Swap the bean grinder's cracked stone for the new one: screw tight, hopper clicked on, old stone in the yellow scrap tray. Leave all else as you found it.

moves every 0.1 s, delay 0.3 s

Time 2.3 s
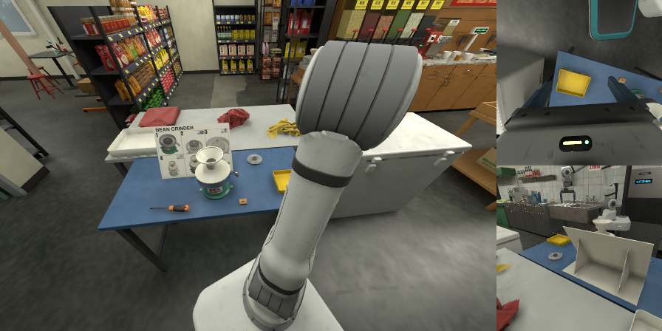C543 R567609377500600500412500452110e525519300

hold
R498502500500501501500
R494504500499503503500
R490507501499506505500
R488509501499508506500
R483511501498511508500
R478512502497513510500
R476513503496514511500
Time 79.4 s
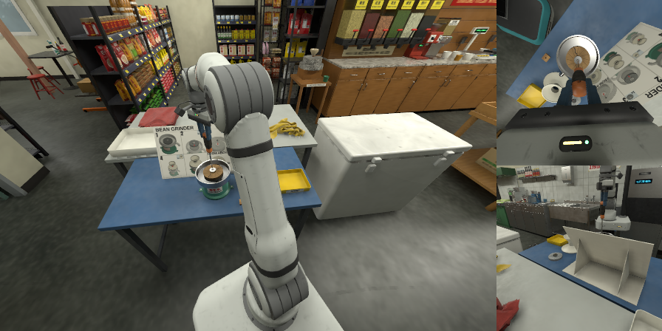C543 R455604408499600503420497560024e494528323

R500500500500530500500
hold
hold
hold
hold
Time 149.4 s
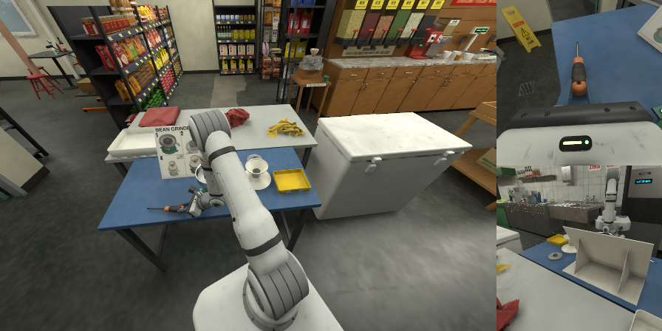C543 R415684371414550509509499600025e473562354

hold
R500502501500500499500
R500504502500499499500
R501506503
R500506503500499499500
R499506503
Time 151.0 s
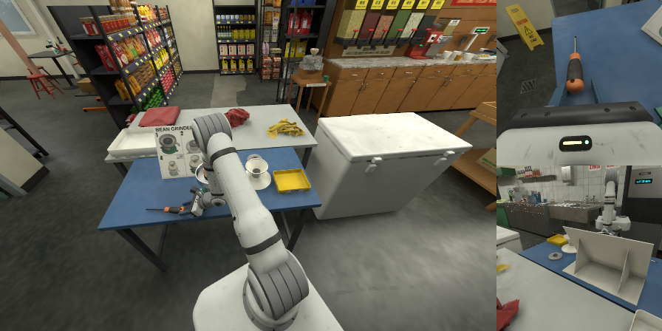C543 R415687373413550505506499600050e473566356

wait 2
R495492499
R490484497
R487480496
R487480496
R488480496
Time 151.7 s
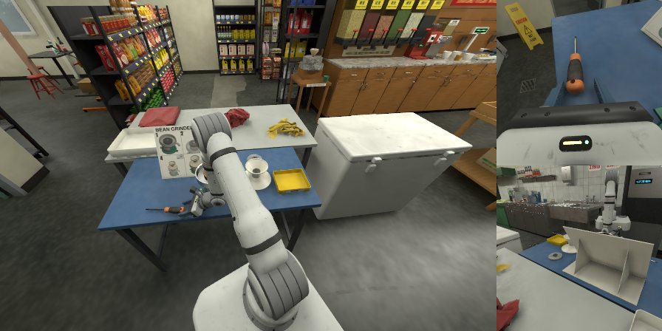C543 R414685372414550506506499600057e473563354

R489481496
R493488497
hold
hold
hold
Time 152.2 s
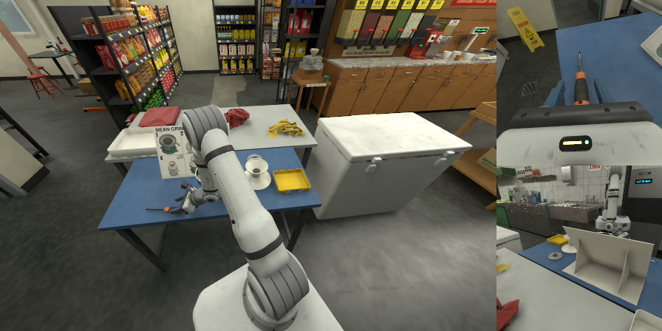C543 R408676371414550506506499600057e471556348

hold
R500493499500500499474
R500486498500500498500
R499478497500499496500
R499474498500499495500
R501467499500498493500
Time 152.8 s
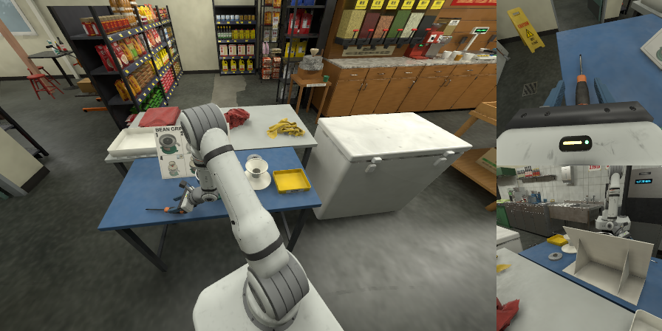C543 R408673370414551506506499600056e472552345

R504462500500497490500
R507462504501496489500
R509468507502495489500
R512476510502494490500
R514480512502494490500
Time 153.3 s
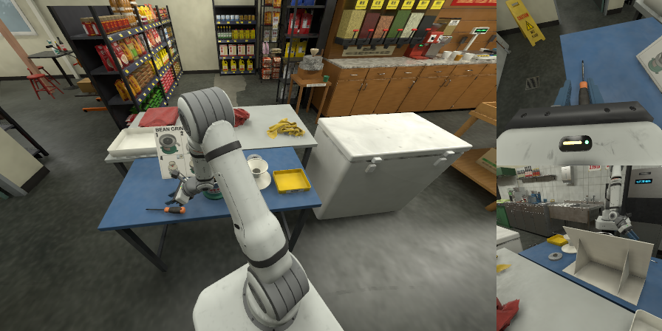C543 R408660369420560503503499600031e478540334

R516483513502494490500
R517485514502493489500
R519488516502493489500
R521490518503492488500
R523490519503491488500
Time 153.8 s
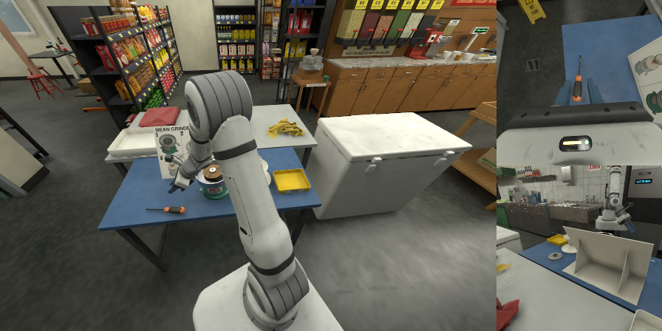C543 R415647374432573498492495600031e486532325

R524490521503490487500
R526490523504490486500
R527490524504490485500
R528490524504489485500
R528491524504489485500
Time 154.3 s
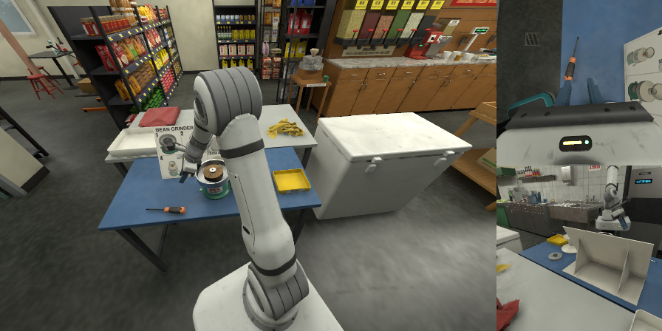C543 R426641384449586493477494597031e490530325

R528491524504489486500
R527492524504489486500
R526499522505489486500
R523508520505489487500
R519516516505490489500
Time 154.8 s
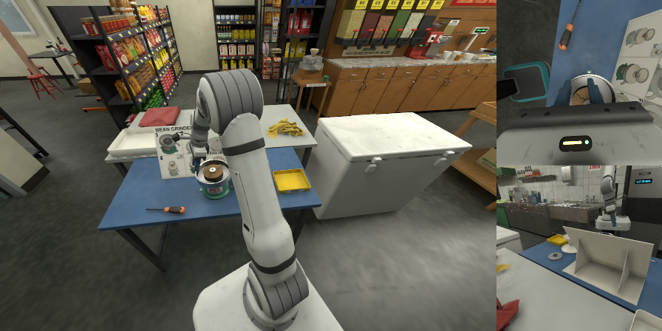C543 R440636396474596492457496590031e491532329

R516519512505491492500
R512518508504493494500
R509514505503495495500
R505508503
R502503501501499499500
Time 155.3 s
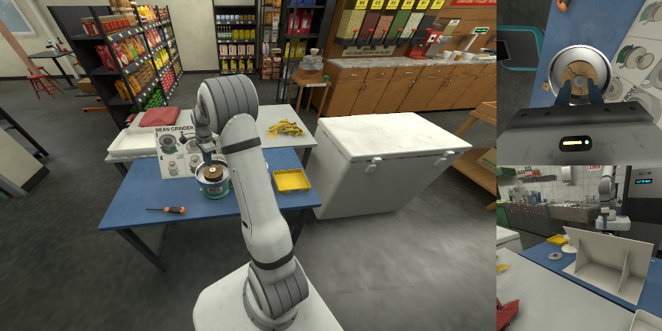C543 R452640406495600497441499581031e489536334

hold
hold
R500501500500500500491
R500503500
R501505500
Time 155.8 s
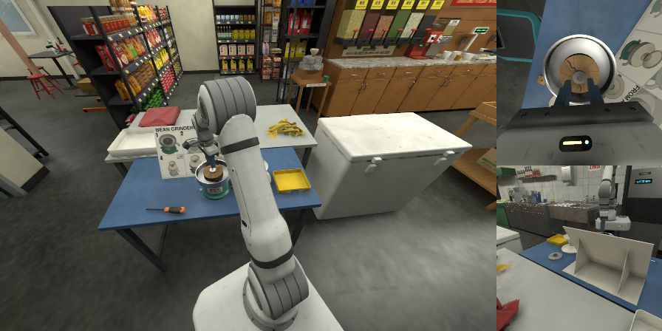C543 R454644407500600500437500578031e488537335

R501505501
R502506501
R502507500
R501508500
R501508500
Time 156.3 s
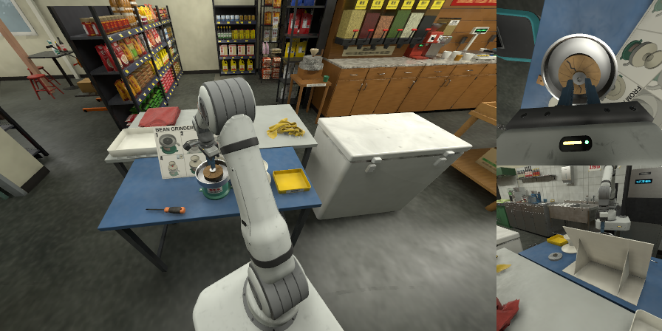C543 R454646408500600500437500578022e488537336

R501508500
R501507500
R501505500
R501503500
hold
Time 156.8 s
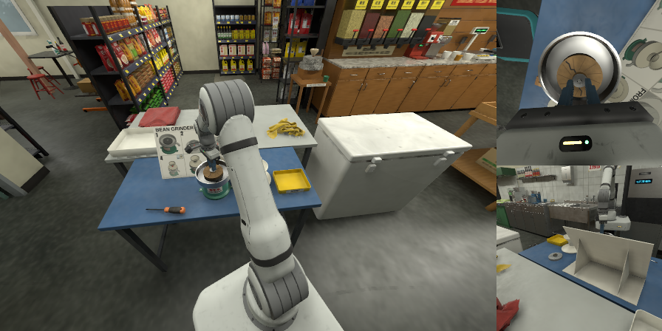C543 R455650408500600500437500578022e487539337

hold
R500500500
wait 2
R499500500
hold
R499500500
hold
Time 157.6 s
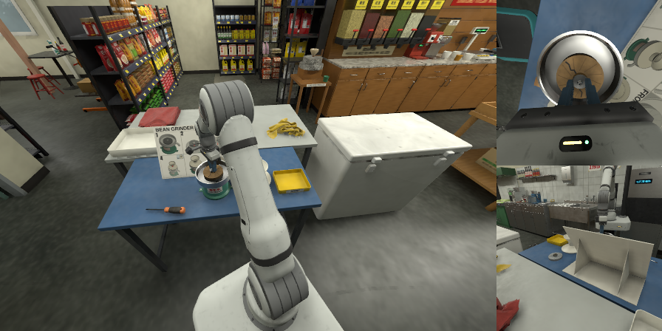C543 R455651408500600500437500578022e487539338

hold
R500500500500500500497
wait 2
R500500500500500500497
hold
R500500500500500500497
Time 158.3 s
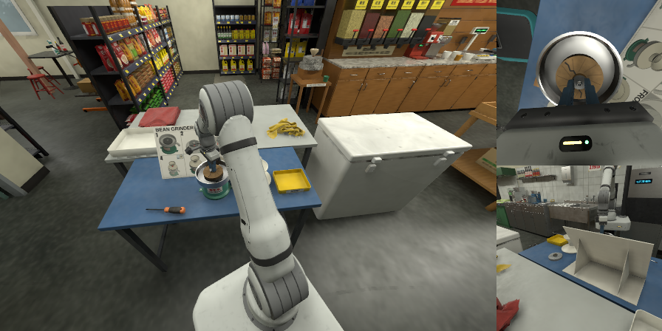C543 R455651408500600500437500578019e487539338

hold
R500499499500500500497
hold
R500500500500500500497
R500500500
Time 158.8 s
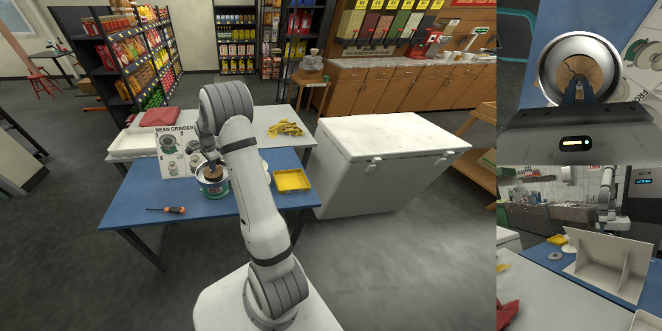C543 R455652408500600500437500578011e487539338

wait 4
R500499500
hold
R500498500
R500498500
R500498500
hold
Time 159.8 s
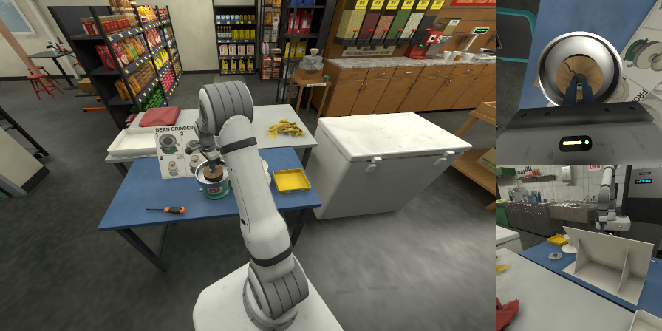C543 R455651408500600500437500578010e487539338

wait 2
R500498500
R500496500
R500495500
R500494499
R501493500
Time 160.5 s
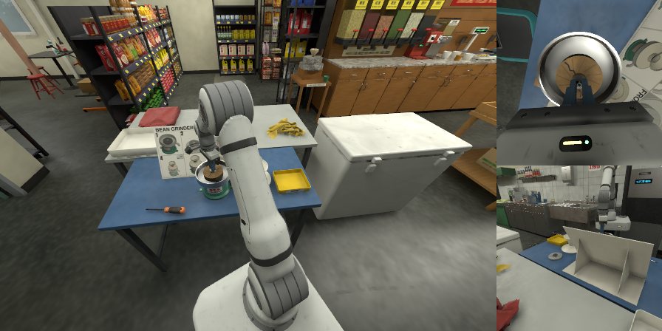C543 R455651408500600500437500578010e487539338

R501492500
R500492500
R500491500
R500492500
R500494500
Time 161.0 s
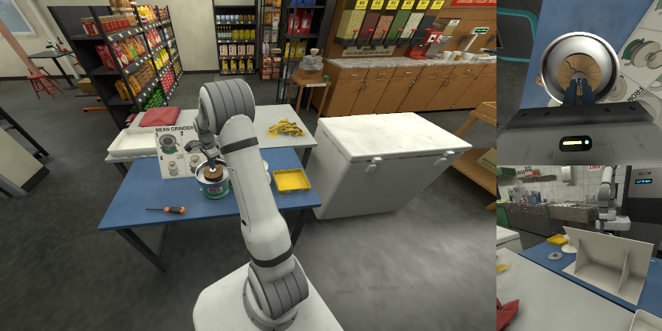C543 R455647408500600500437500578010e488538337

R500496500
R500496500
hold
hold
hold
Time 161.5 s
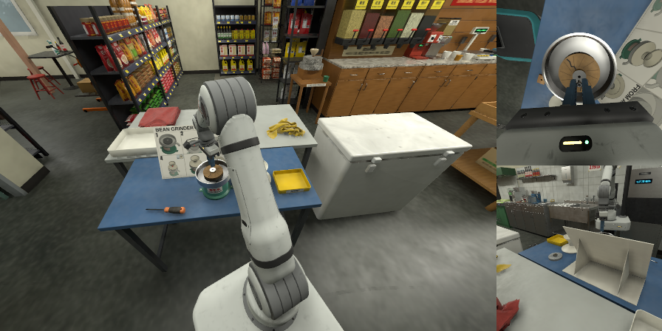C543 R455644408500600500437500578010e488537335

R505500496
R511499492
R519499489
R525499487
R531499484
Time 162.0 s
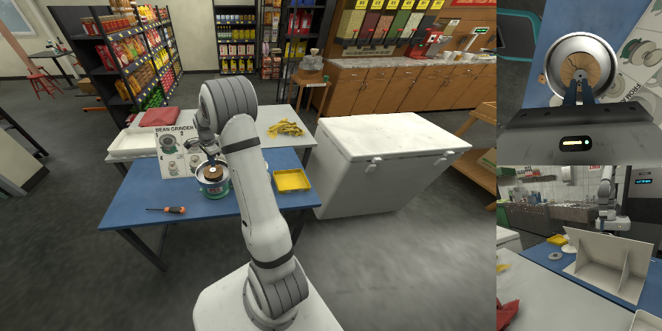C543 R456643407500600500437500578010e489536335

R536498481
R539498478
R540500477
R539503477
R538508477
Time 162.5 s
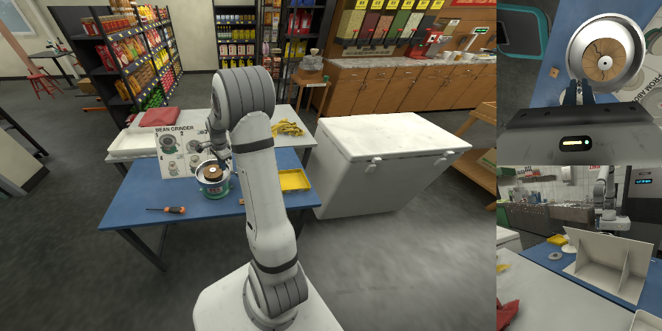C543 R471643399500600500437500578010e496531328

R532518479
R525528483
R516537489
R509542494
R504544497
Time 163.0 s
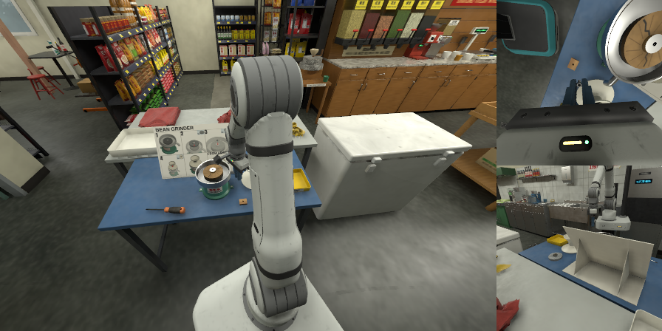C543 R489648388500600500437499578010e504525321

R500543499
R499538500
R499532500
R500524500
R499518500
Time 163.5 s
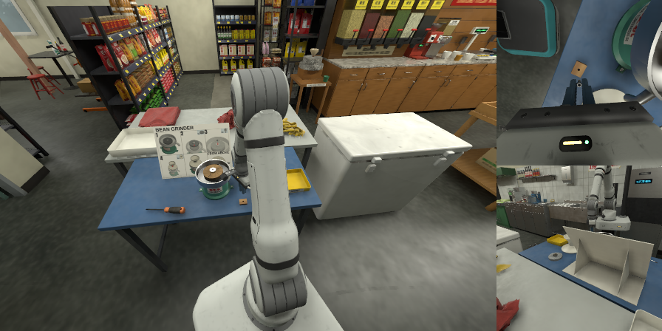C543 R492670385500600500437500578010e503532333

R499510500
R500503499
hold
hold
R500501500
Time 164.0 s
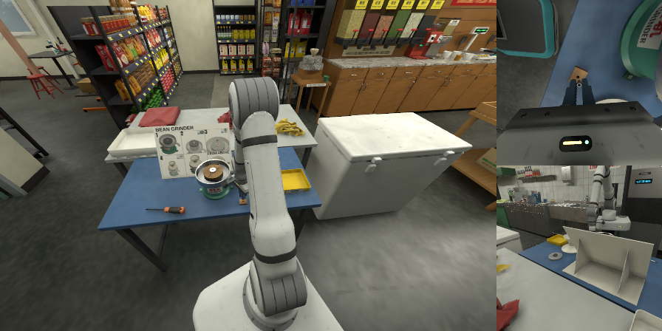C543 R492680385500600500437500578010e501538342

R500503500
R500504500
R501505500
R501506499
R502507499
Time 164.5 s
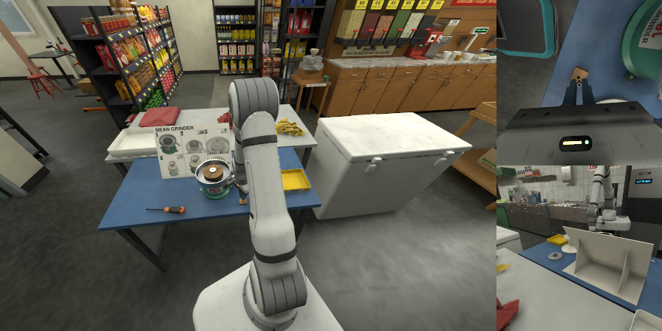C543 R492680385500600500437500578010e501539342

R501507499
R501506500
R501504500
R501503500
hold
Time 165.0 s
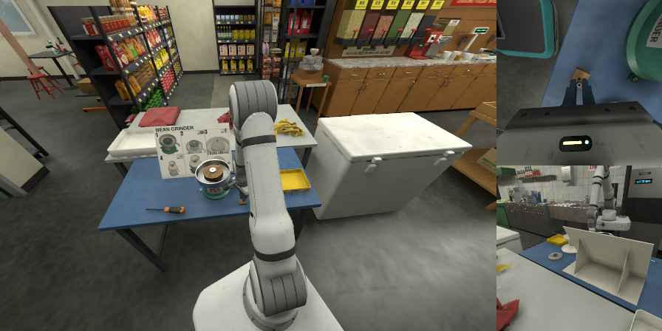C543 R493684385500600500437500578010e501541344

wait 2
R500501499
R500502499
R500503500
R500502500
R500502500
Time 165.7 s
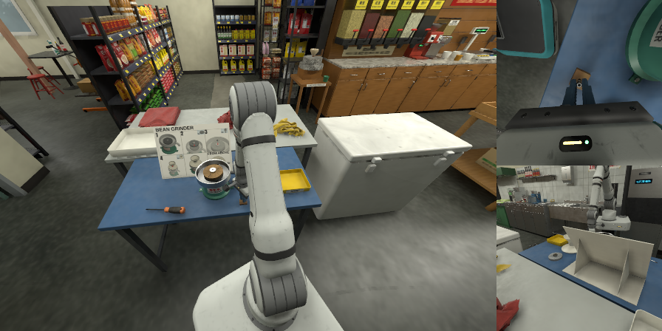C543 R493685385500600500437500578010e501542345

hold
hold
hold
R499501500
hold
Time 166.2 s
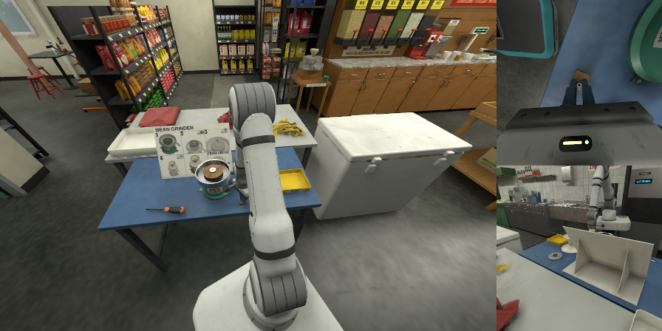C543 R493686384500600500437500578010e500542346

R500502500
hold
R500501500
hold
hold
hold
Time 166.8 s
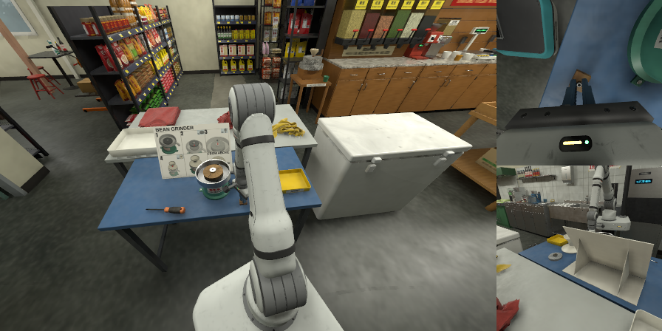C543 R493687384500600500437500578010e500543347

R501501499
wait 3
R500501500
hold
hold
R500502500500500500514
hold
hold
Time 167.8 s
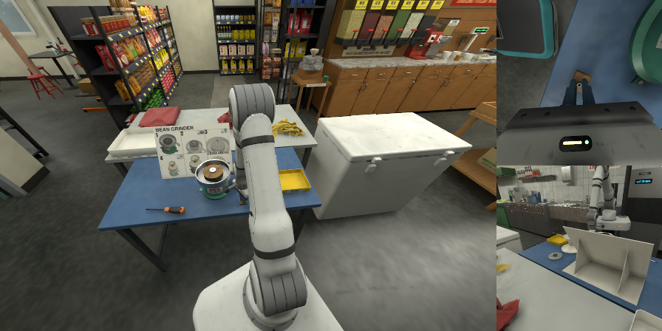C543 R493687384500600500437500578010e500543347

hold
hold
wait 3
R500495499
R500488500
R500478500
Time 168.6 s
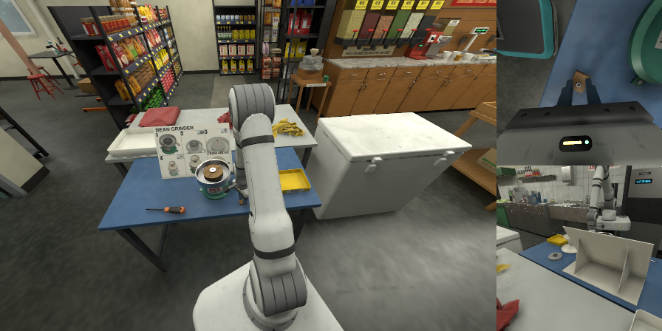C543 R493687385500600500437500578023e500543347

R500474500
R500481500
hold
hold
hold
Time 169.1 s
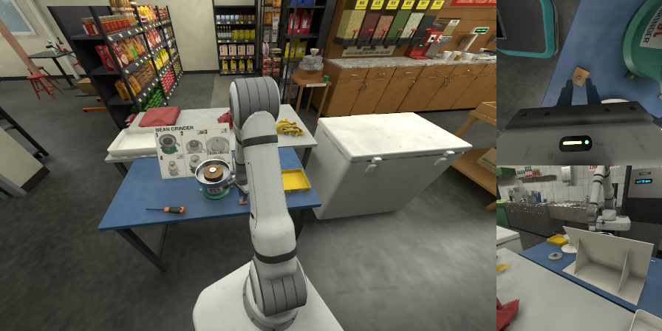C543 R493678384500600500437500578024e501538342

R500481500500500500529
R500462501
R499451501
R499452501
R496454503
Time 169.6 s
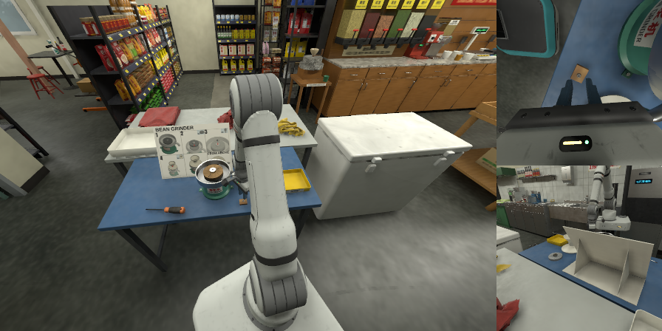C543 R493673384500600500437500578030e502536338

R492456506
R483461510
R474468515
R466479520
R461489523
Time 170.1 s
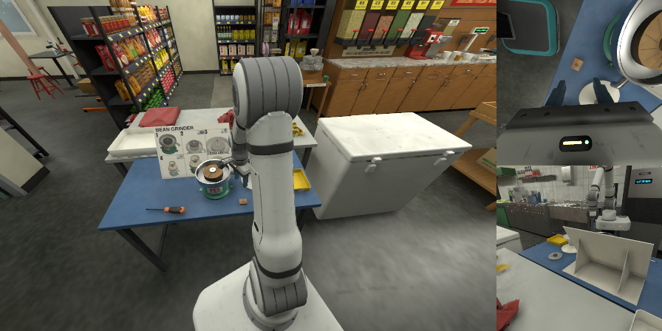C543 R490649386500600500437500578053e505526322

R459497524
R459499524
R459499524
R460500524
R466506521
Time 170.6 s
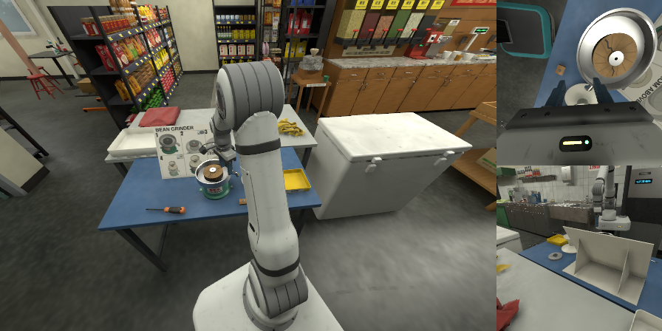C543 R472641397500600500437500578053e498528325

R475511515
R486514508
R495514502
R500510500
hold
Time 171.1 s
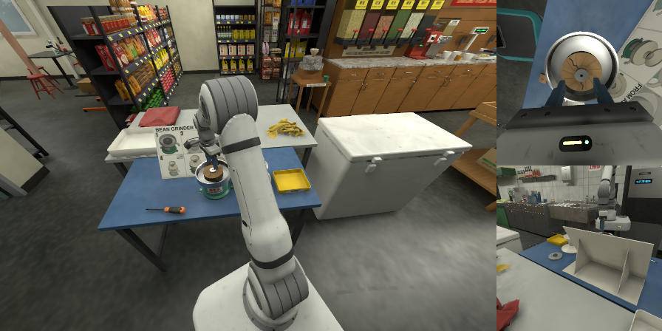C543 R455645408500600500437500578053e488537336

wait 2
R500501500
R500502500
R500504500
R501505499
R501507499
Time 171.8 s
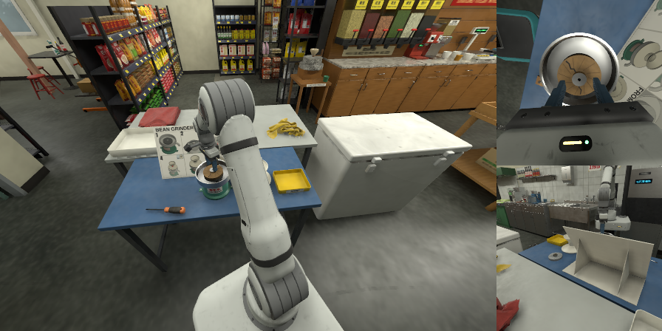C543 R455648408500600500437500578053e487538337

R501508500
R501509500
R501508500
R501507500
R501505500
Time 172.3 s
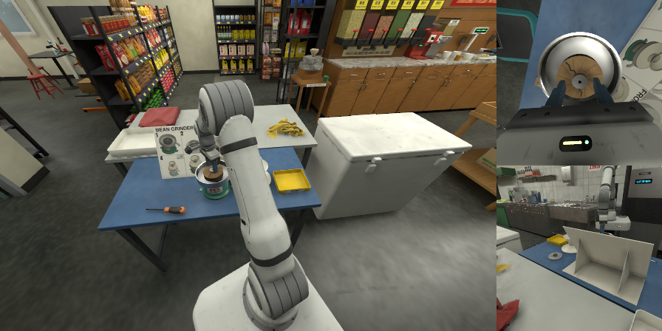C543 R455651408500600500437500578053e487539338

R501504500
R501503500
hold
hold
R500501500500500500460
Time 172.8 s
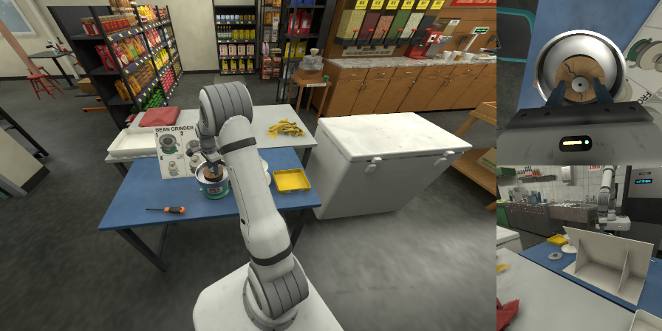C543 R455654408500600500437500578053e487540339

R500501500500500500460
R500501500500500500460
hold
R500501500500500500460
R500501500500500500465
hold
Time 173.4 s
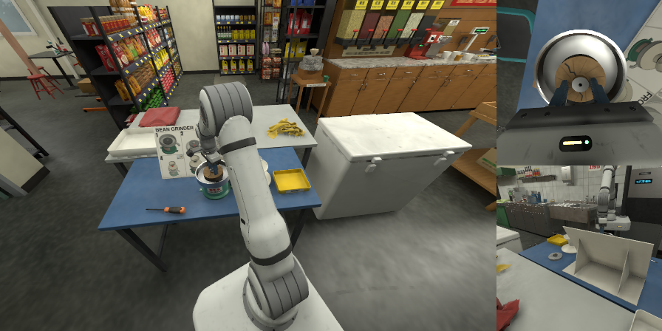C543 R455654408500600500437500578039e487540340

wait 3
R501500499
R501499499
hold
R501498498
R500497499
hold
R500496499
R500496499
hold
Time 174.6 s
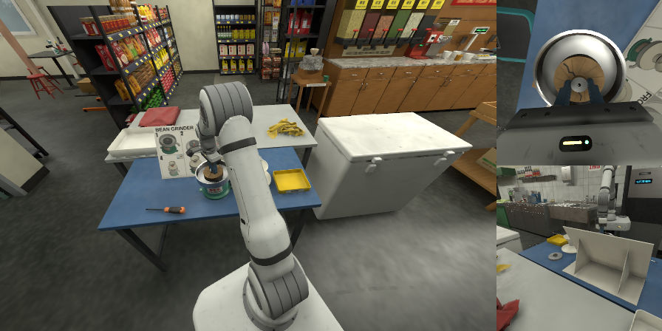C543 R455654408500600500437500578031e487540339

R500497499
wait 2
R500497499
R500496499
R500495499
R500495499
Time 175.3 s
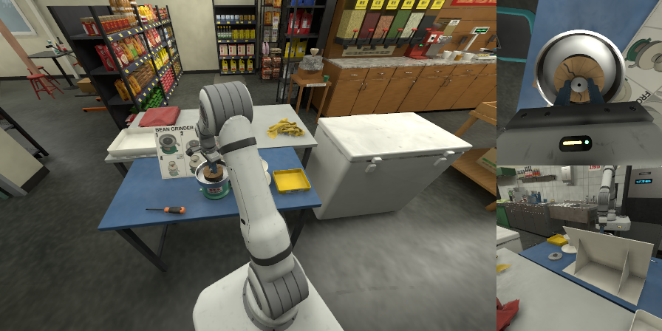C543 R455654408500600500437500578031e487540339

R500495499
R500495499
hold
hold
hold
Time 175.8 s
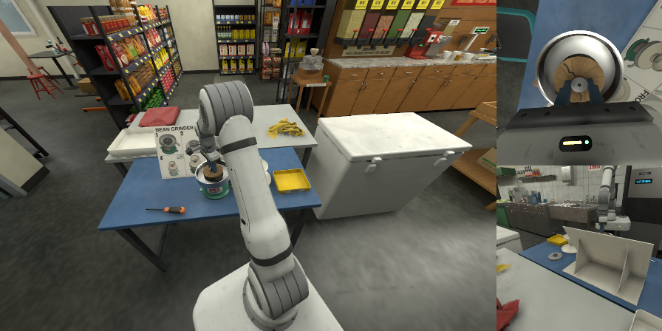C543 R455652408500600500437500578031e487539338

R500496499
R500494500
R500492499
R501491499
R501489499
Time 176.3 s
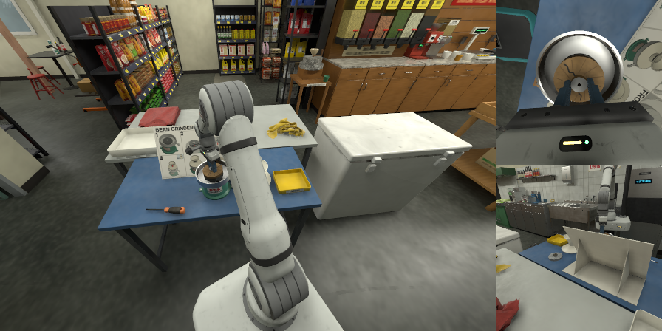C543 R455651408500600500437500578031e487539338

R501488500
R500486500
R500486500
R500488500
R500491500
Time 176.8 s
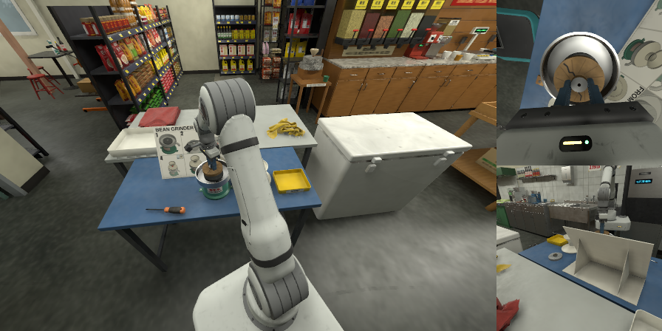C543 R455647408500600500437500578031e488538336

R500493500
R500494500
hold
hold
hold
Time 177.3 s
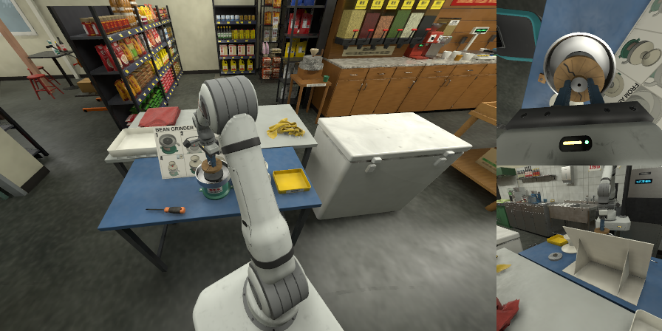C543 R455642408500600500437500578031e489536334

R514498501
R528498502
R537498503
R534499502
R520499502
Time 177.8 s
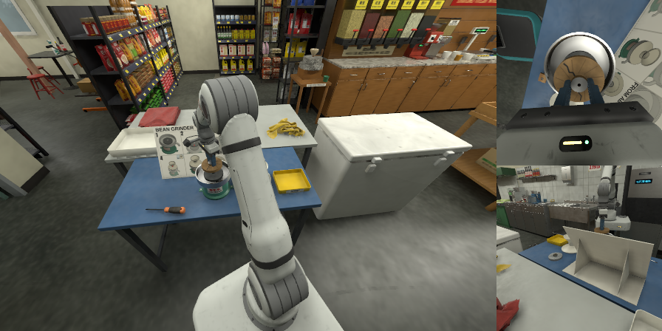C543 R457641408500600500437500578031e490536334

hold
R501498500
R500499499
R502499500
R507499500
